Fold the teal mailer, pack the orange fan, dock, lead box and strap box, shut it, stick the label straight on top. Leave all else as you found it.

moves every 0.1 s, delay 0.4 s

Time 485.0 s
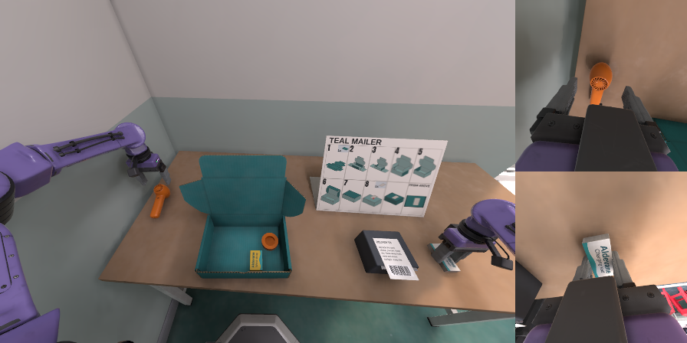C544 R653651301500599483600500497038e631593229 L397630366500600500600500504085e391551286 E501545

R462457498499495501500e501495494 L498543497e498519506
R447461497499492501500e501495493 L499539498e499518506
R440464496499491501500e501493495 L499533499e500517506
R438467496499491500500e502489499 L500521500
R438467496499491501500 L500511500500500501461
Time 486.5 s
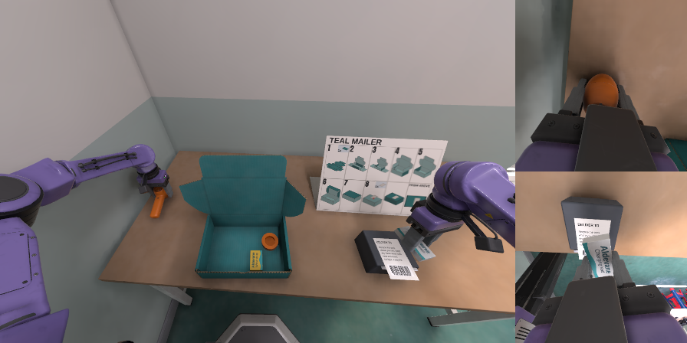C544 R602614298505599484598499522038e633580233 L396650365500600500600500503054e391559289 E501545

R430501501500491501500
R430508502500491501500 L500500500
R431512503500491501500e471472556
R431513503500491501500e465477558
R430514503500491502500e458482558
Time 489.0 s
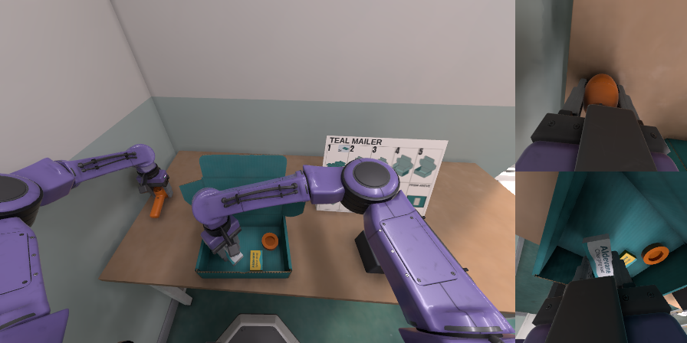C544 R478641301513598487570500571038e552566306 L396649365500600500600500503054e391559289 E501545

R500500500500500500500
hold
hold
hold
hold
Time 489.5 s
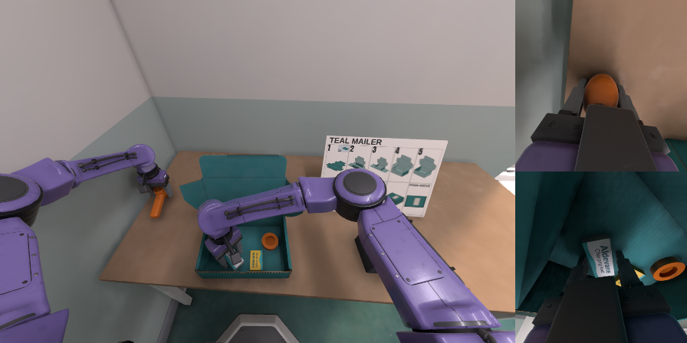C544 R478650301512598488570500571051e551572306 L396649365500600500600500503054e391559289 E501545

R500484500 L501483499500501500500
R501467500 L503467497500502500500
R503448500e510470498 L510451488498507500500
R509441498501500501500e516467497 L517447477495513500500
R523444499502501502500 L524448468492518501500
R539454500504502504500 L527450465491521502500e495475481
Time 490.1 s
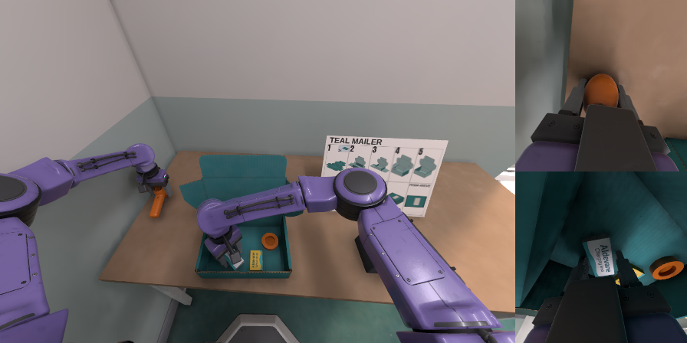C544 R478648301513598488570500571051e551571306 L397647364500600500600500503054e391558289 E501545

R553466501505502505500 L529452463490522502500e497477482
R561475501506502505500 L529452463490523502500e499478483
R565480501506502505500 L529452462490523501500e501477484
R566482501506503505500 L528452463490523501500e504477485
R566483501506503505500 L528453463490522501500e506477486
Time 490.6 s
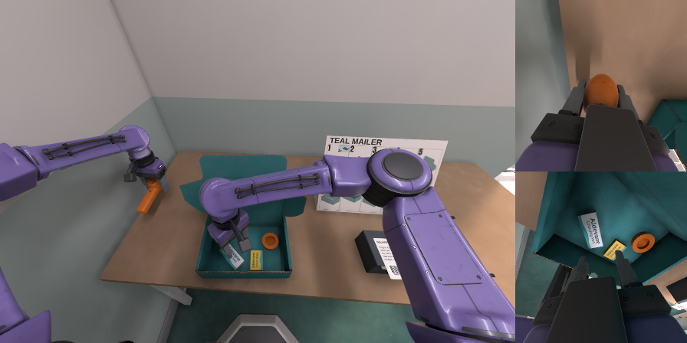C544 R486627301509599491571500570051e561558305 L405627355498600493598501482054e389547281 E501545

R565483500506503505500 L529455463491523502500e508477487
R565482501506503505500 L531461463493523502500e507479486
R565482501506502505500 L534469463495524501500e505482486
R566482501506502505500 L537480463497524500500e502488488
R565485503506502504500 L539490465500524499500
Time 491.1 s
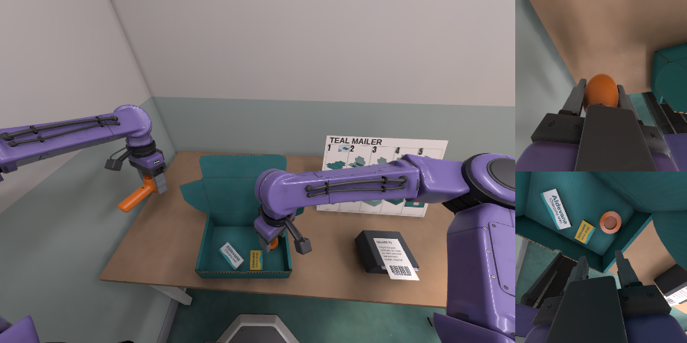C544 R512618302500600500574500568051e592554296 L416607339492598482587499451054e389538274 E501545

R561494513503501502500 L540498466502524499500
R555505525499500498500 L542502467503524498500
R542520538493498493500 L542503467504523498500
R529531547489496489500e488507526 L542505468504523497500e501498499
R520537552487495487500 L543507471504523497500e504499504
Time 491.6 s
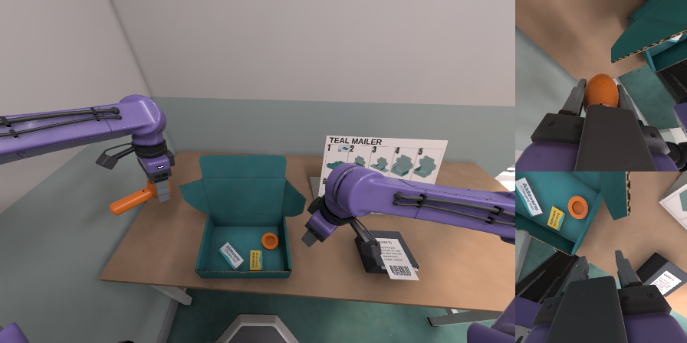C544 R539611303492599510576500565051e621559273 L431597324484597483566497425054e390531268 E501545

R515538551487495487500 L544510475503524496500e508500511
R513533545489496489500 L547515483502524495500e514500519
R511526535491497491500 L550521490501524494500e519503527
R507516522495498494500 L552527500500523493500e524508535
R504509511 L553532507499523493500e527514541
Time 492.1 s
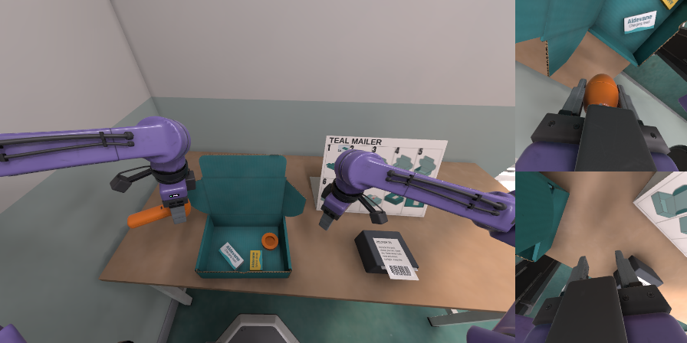C544 R554620320502600498573500568051e623565271 L449598311483598495537501407054e390529266 E501545

L553535512499523492500
L553537513499523491500
L551541512499521491500
L545546510499519492500
L533553507500514494500e523532531
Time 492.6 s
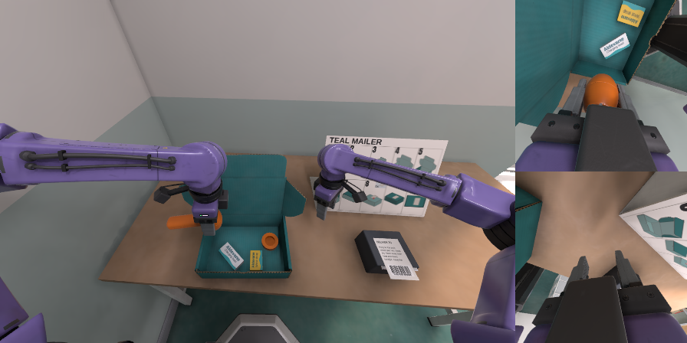C544 R557628331512598488571500571051e614566283 L469608309489599500504500400054e399531278 E501545

L520558504500508496500e517534526
L509559502500504498500e512533521
L503555501e510530517
L501546500e508525513
L500535500
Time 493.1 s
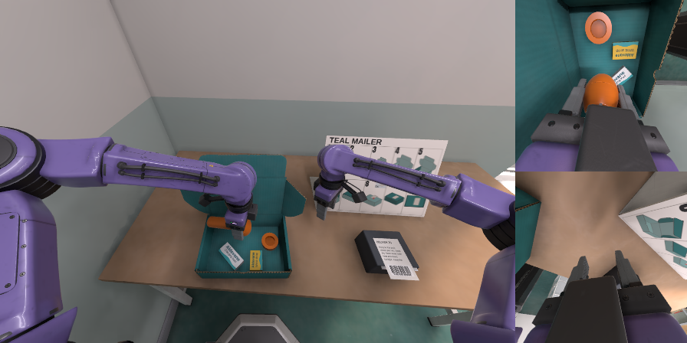C544 R557628331513598488571500571051e614566283 L487627314499600500476499403054e411541294 E501545

L500522499
L500511499501500500515
L500503500501500500512
hold
hold
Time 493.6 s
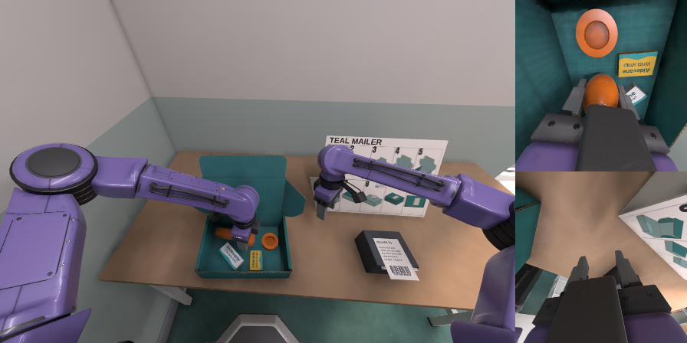C544 R557628331513598488571500571051e614566283 L489647314500600499474499403054e416553301 E501545

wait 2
R494484504501500501500 L500483500
R489468509503501502500 L500465499
R482450515505502503500 L499446499500499500500e488473485
R479441517505503503525 L496437498e485471481
R478436518506503503500 L492432497500498500500e481470477
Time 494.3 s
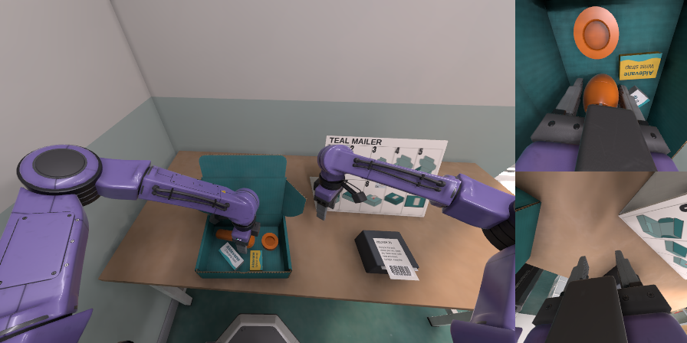C544 R557628331513598488571500571051e614566283 L489649314500600500474500403066e416554301 E501545

R478435519506504503500 L487431495500498500500e479469473
R478435519506503503500 L483431493500496500500e476470470
R477435519506503503500 L480432492501496500510e476473468
R477435519506503503500 L479433492501496500500e477475466
R477435519506503504500 L478433492501496500500e479478466
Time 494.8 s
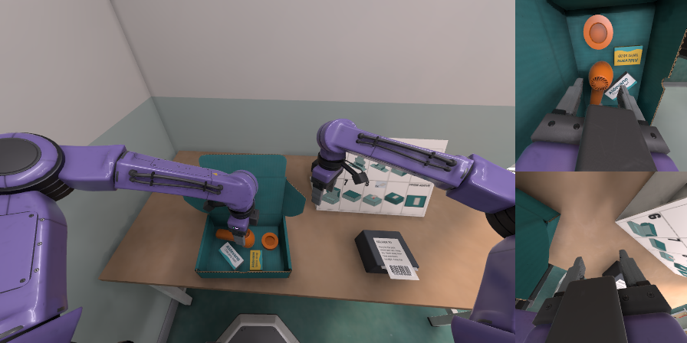C544 R551609337509599493572498569077e609557285 L488628314500600501475501403066e411543295 E501545

R478435519506503504500 L478433491500495500500e482480466
R478437518506503504500 L478432491500495500500e485481466
R481445516505503503500 L479433491501495501500e488482467
R484456513505502502500 L478433492501496501500e491483468
R491473508 L478433493501495501500e494484470
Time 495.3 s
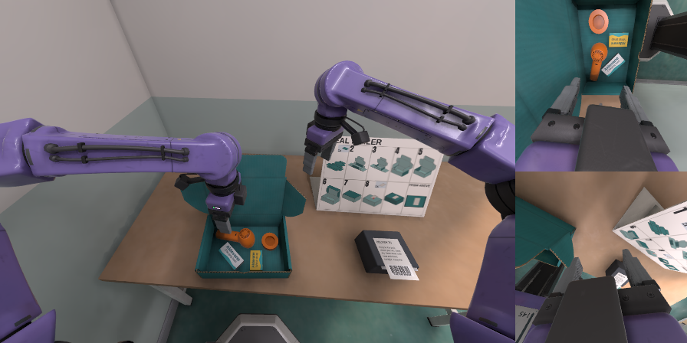C544 R541582345504600502576496565076e599544288 L480600311501600503480503402076e401532282 E501545

L477435497501495500500
L474444510501495500500
R500500500 L470456527501495500500
L468476546501494501500
L468493558501494501500e504507517
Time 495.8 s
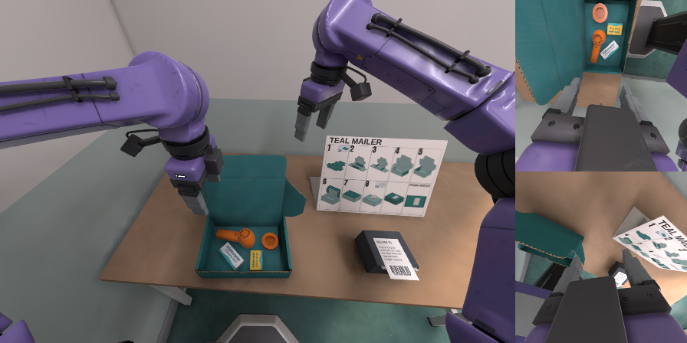C544 R534560351500600508578495562076e588535289 L471572308501600504487504401076e396525268 E501545

L469505564501495501500e505512525
L470509566501495500500e505514528
L471509566502495500500e508513528
L471509563502495500500e511512528
L474509556502496501500e512512525
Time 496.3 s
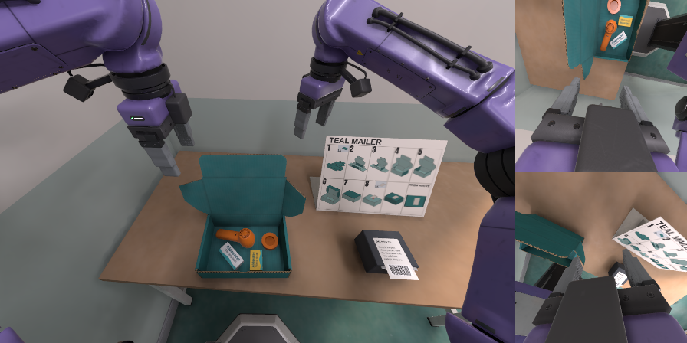C544 R533560351500600509578494562076e587534289 L459555319501600506495506400076e396523265 E501545

L479508545502497501500
L487505529
hold
hold
hold
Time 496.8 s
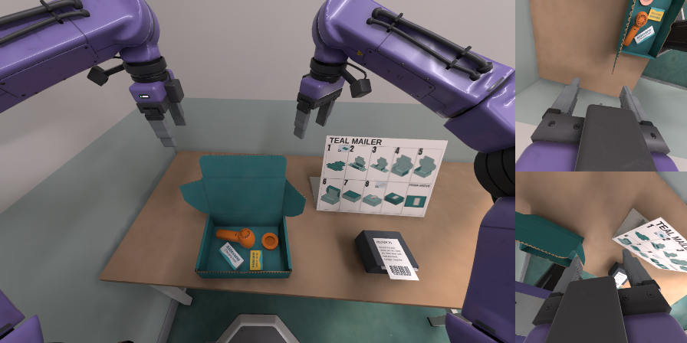C544 R533560351500600509578494562076e587534289 L447559345500600507501507400076e399528276 E501545

hold
hold
B499500504
B495500517
B489500536
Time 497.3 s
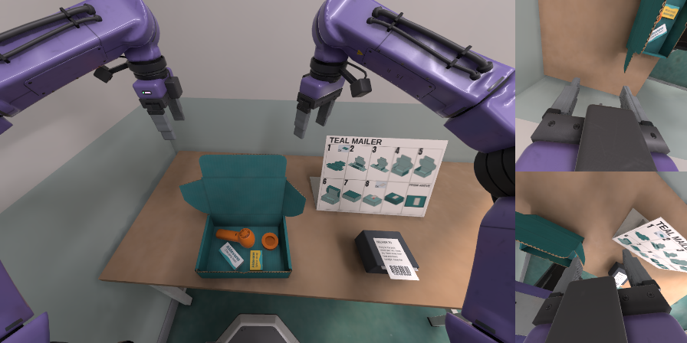C544 R533560351500600509578494562076e587534289 L444560352500600508503508400076e401530280 E501545

R498499498 L497499498 B484499554
R496498497 B480499565
R496498498 L496499497 B479499570
B479499568
B482499561
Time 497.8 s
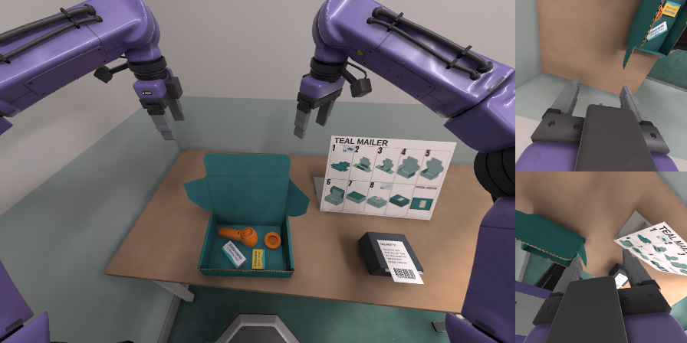C544 R533560351500600509578495562076e586534288 L443560352499600508503508400076e401530278 E501545

B486499546
L502500501 B491500527
R503501502 B494500509
R504501502 L504501503 B487500500
B473500498
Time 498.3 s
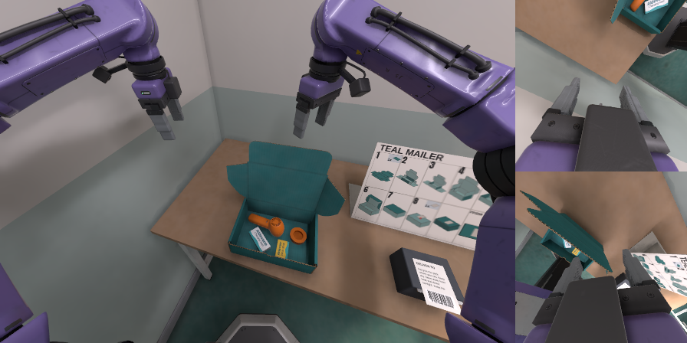C544 R533559351500600509578494562076e587534289 L443560352500600509503509400076e401530279 E501545

B457500499
B445500500
B439500501
L499497495 B438500501
B442500500
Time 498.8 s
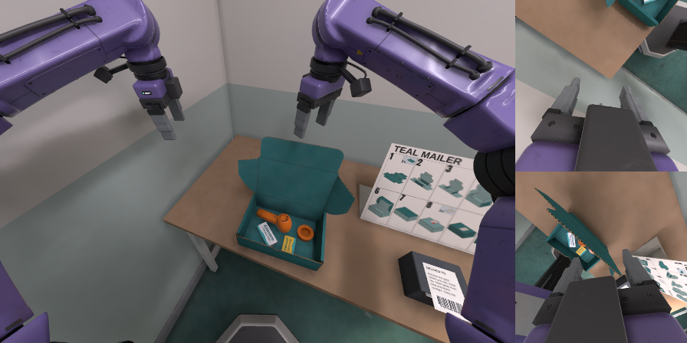C545 R533560351500600508578495562076e586534286 L444561352499600508503508400076e401530277 E501545

B451500500
B465500500
B481500500
B493500495
R500503505 B500500482
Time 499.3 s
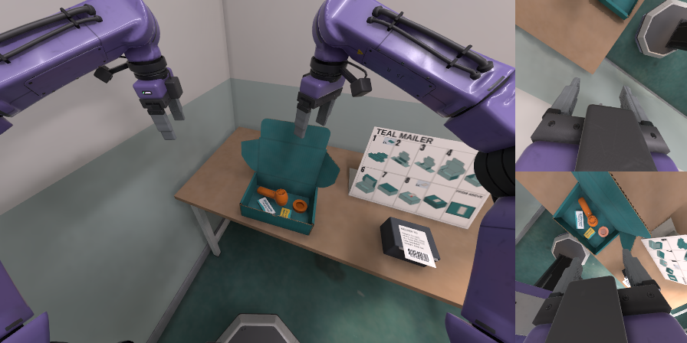C544 R534559352500600509578494562076e587534290 L444559352500600509503509400076e402530280 E501545

R501503504499501500500 B501500463
R503501500 L503500501 B501500446
B500500434
R504498497 L504498498 B500500429
B500500429
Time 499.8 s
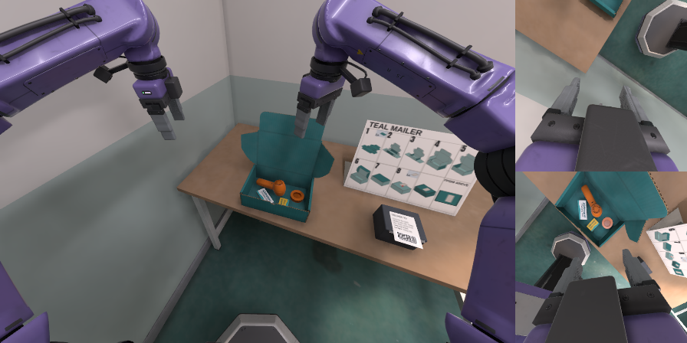C544 R534559351500600509578494562076e587534289 L444560352500600509503509400076e402530279 E501545

B500500436
B500500448
B500500465
R498499499 L498499498 B500500483
hold
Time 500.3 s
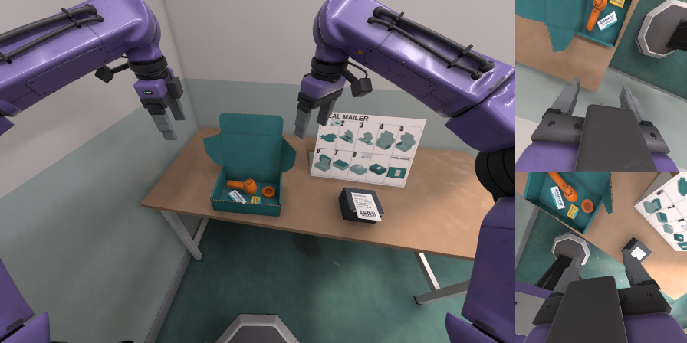C544 R534559351500600509579495562076e587534289 L444560352499600509503509400076e401530280 E501545

R496500500 L496500499
hold
L500500500
hold
hold
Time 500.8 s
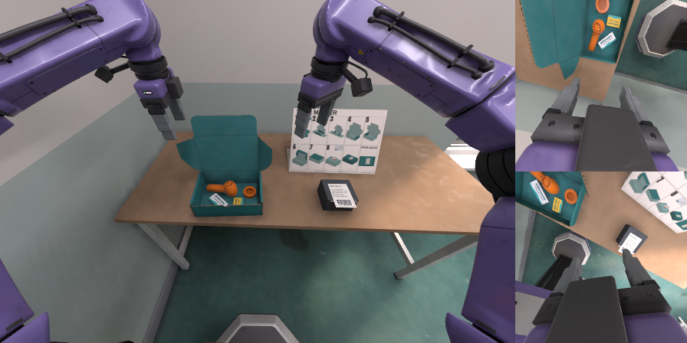C544 R534559351500600509579495562076e586534289 L444560352499600509503509400076e401530280 E501545

hold
hold
R494510507500499500500 L493509508
R488522514500498500500 L486518518
R481535523500497500500 L478529529
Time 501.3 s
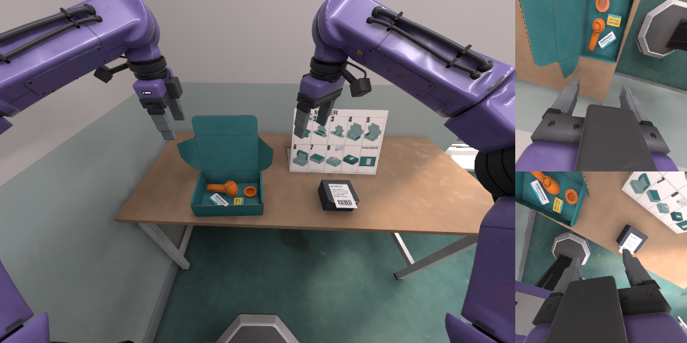C544 R533560351500600509579495562076e587534289 L444560352499600509503509400076e401530279 E501545

R477542528500496500500 L472535536500499500500
R474546531500496500500e478527523 L469539538
R474547530501495500500e476528523 L469539538
R474546529501495500500e472529522 L470539537
R476544528501495500500e471527519 L470539538501499500500
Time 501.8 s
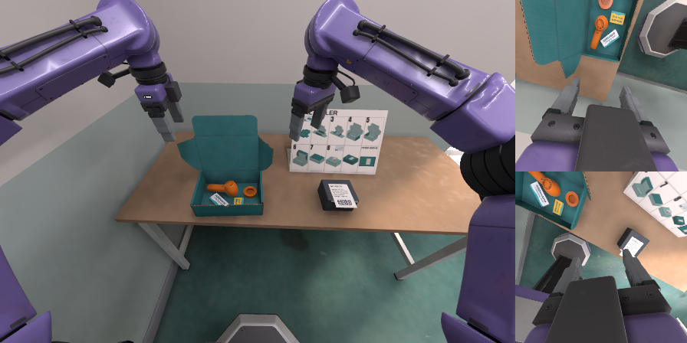C544 R530565355500600509578495563076e584537292 L440564357499600508503508400076e401532282 E501545

R479538525 L470539538
R483531520501497500500 L471537537
R490519512 L475532531
L481525524
R499501501 L488515515
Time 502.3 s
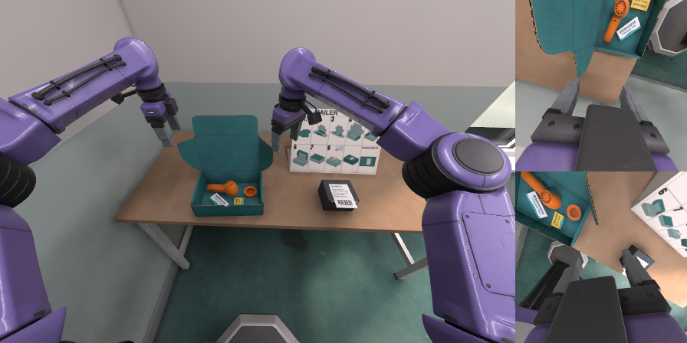C544 R520584367500600508573495568076e573547301 L427580372500600508504508400076e402542290 E501545

hold
hold
hold
hold
hold
